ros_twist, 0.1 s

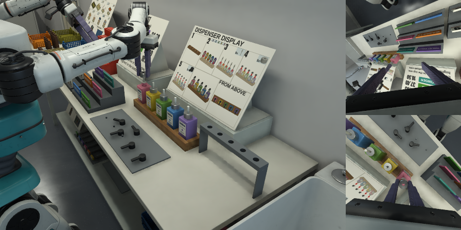R 596 -77 989, 0 1 -100, -31 95 1, 31. L 540 174 1090, 21 -60 -77, 41 77 -48, 128. Base. Camera -177 -895 1445, 66 55 -51, 64 -77 0

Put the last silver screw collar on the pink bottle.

right_twist: {linear: {x: 0.000, y: 0.002, z: -0.023}, angular: {x: 0.00, y: 0.00, z: 0.00}}
right_gripper: {position: 0.021}
left_twist: {linear: {x: 0.000, y: 0.000, z: 0.000}, angular: {x: 0.00, y: 0.00, z: 0.00}}
left_gripper: {position: 0.128}
cmd_vel: {linear: {x: 0.000, y: 0.000}, angular: {z: 0.00}}
